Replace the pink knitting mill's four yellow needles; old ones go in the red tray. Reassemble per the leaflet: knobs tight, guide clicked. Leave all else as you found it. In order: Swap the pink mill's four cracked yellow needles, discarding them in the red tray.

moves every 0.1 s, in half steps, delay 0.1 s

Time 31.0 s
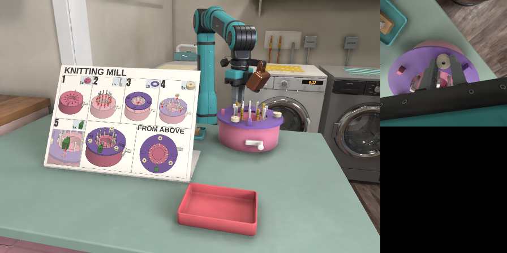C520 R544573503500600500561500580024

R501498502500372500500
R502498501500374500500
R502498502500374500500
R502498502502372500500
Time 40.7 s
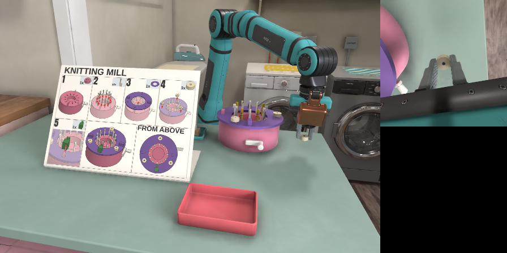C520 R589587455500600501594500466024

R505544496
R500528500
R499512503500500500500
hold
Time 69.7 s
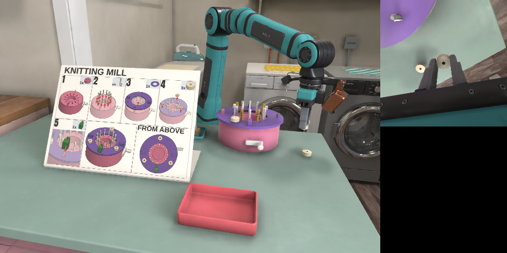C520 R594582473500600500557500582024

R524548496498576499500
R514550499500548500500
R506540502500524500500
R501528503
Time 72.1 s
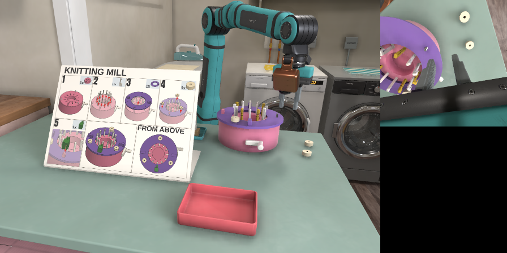C520 R578565469500600500585500448032

R407488493500602500500
R407494493500602500500
R406498493501602503500
R406498494501602503500
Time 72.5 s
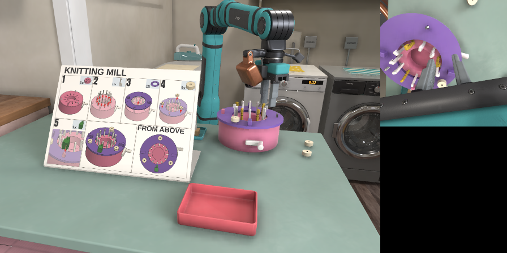C520 R559561467501600500528500404032

R407498493500600502500
R410500493500594500500
R423504496500580500500
R439508497501564502500
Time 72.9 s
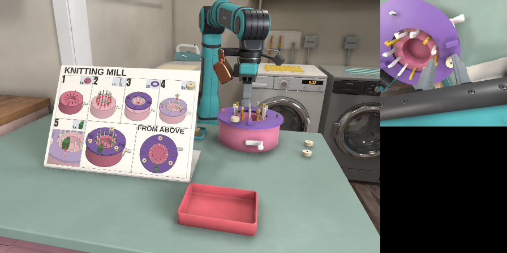C520 R542562466501600500466500406032

R462516499501540502500
R482518501
R496514500500506500500
R498506501
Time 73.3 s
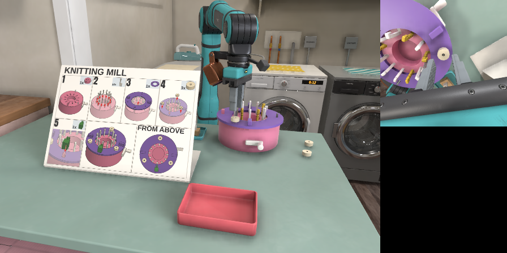C520 R536564465500600500445500417032

hold
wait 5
R501498502
hold
hold
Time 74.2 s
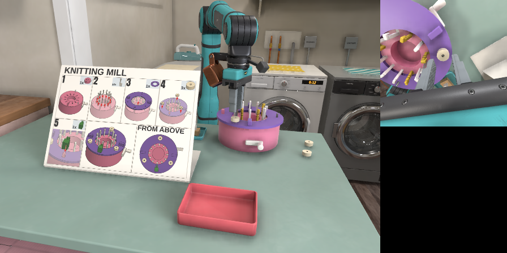C520 R536565465500600500444500417032

R499496503
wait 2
R499514503
R501530504
R501538504
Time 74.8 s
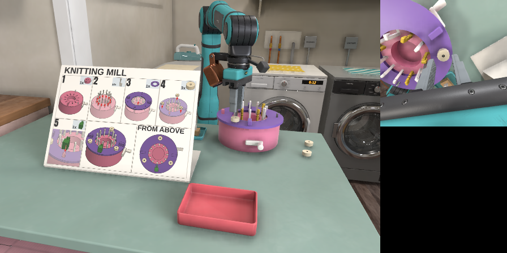C520 R536566465500600500444500417032

R499532503
R499520503
hold
hold
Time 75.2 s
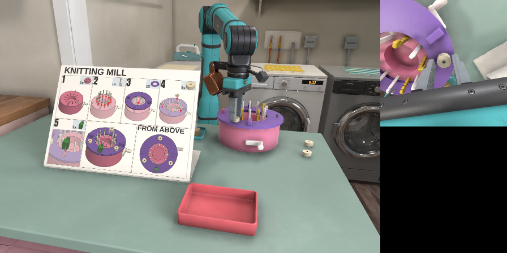C520 R536573465500600500444500417032

hold
R498496501500500500468
hold
hold
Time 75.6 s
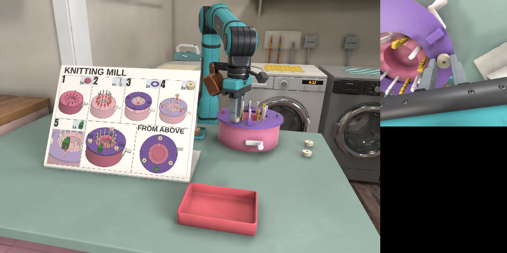C520 R536573465500600500444500417024

hold
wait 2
R499498503498454501500
R499496503498406501500
R499496503500376500500
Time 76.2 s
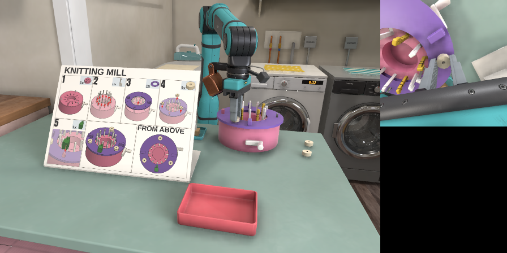C520 R536573465500600500450500413024

R501496502500372500500
R500496502500372500500
R500496502500370500500
R499496502498370499500
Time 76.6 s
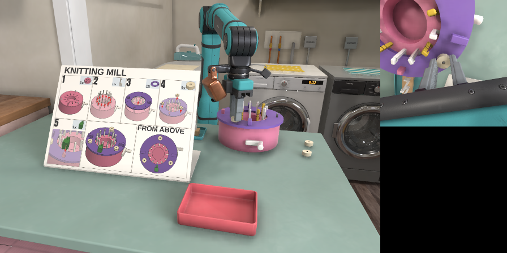C520 R536573465500600500528500404024

R501496503498370499500
R500496503498372499500
R500496503500372500500
R501496502500372500500
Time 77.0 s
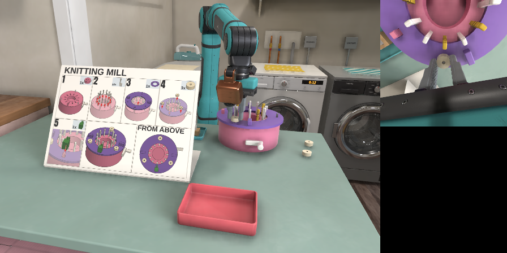C520 R536573465500600500594500466024

R500496502500370500500
R500496502500370498500
R500496502500370498500
R501496503501372498500
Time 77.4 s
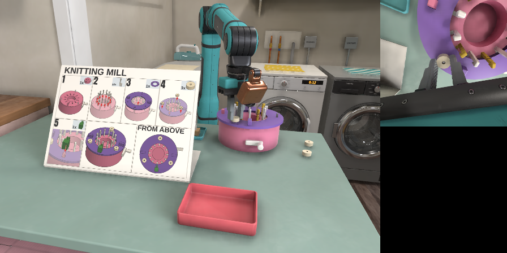C520 R536573465500600500588500547024

R501496503501372498500
R501496501500372500500
R501496502500370500500
R501496502500370500500
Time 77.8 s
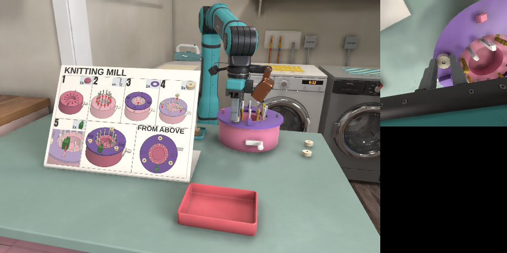C520 R536573465500600500525500597024

R500496502500370500500
R500496502500372500500
R501496502500372500500
R501496503500372500500
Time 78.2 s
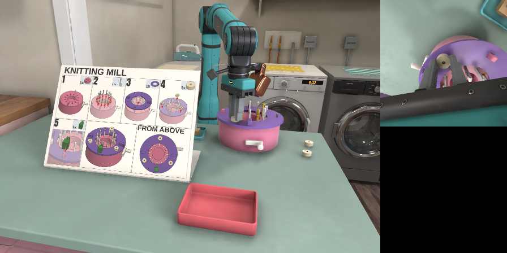C520 R536572465500600500454500589024

R500496503502374501500
R500496503501396502500
R499496503500422500500
R501496504500456500500
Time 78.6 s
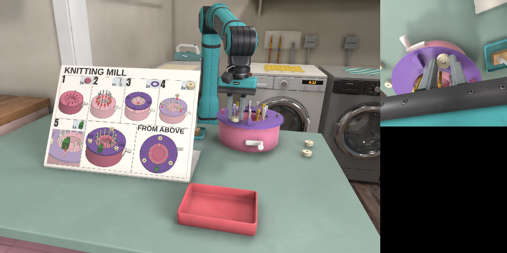C520 R536572465500600500403500525024

R501496504500482500514
R501496504500496500511
hold
hold
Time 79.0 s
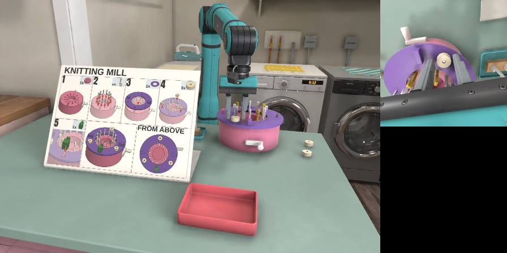C520 R536572466500600500401500511035

R498498500500508500500
R498498500500546500500
R500496502500588500500
R500496502500616500500
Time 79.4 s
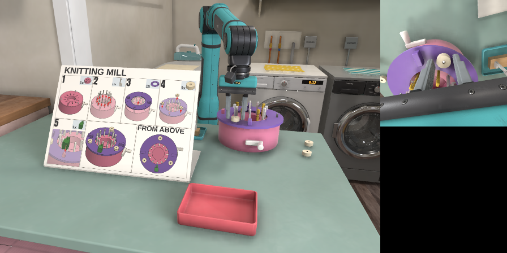C520 R536572465500600500402500520035

R499496503500624500500
R498498501500624500500
R499498501500624500500
R501498503500624500500
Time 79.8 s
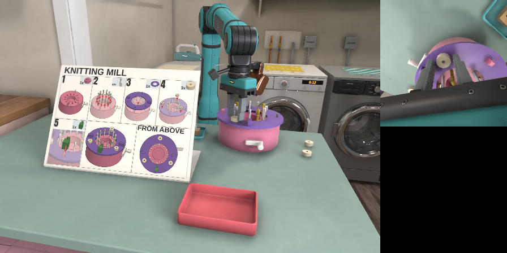C520 R536572465500600500452500588035

R501496503500626500500
R500496502498626500500
R498498502498624500500
R498498502500624500500
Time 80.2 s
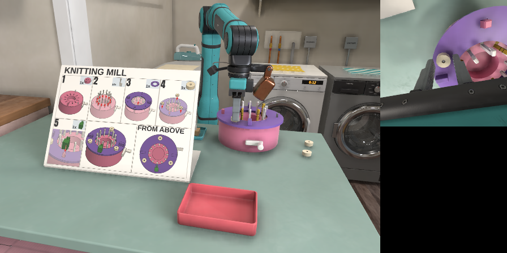C520 R536572465500600500530500595035

R499498503500624500500
R499498503500624500500
R500498503497624500500
R499496502498624499500
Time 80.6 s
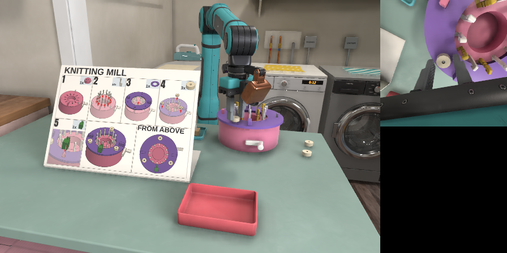C520 R536572465500600501589500545035

R499496502500624500500
R500498502500624500500
R500498502500624502500
R500498502500626500500
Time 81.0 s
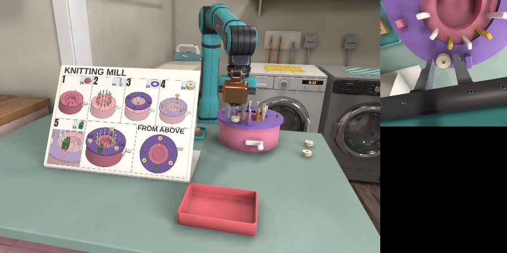C520 R536572465500600500597500477035

R499496503500626500500
R500498503500624500500
R499496501500624500500
R499498502500624500500
